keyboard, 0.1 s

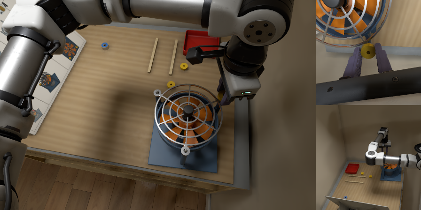R 132 416 229, 0 100 0, -9 0 100, 26. Base. Camera 605, -6 90 44, 100 6 0

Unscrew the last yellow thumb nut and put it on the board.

> q13 x26
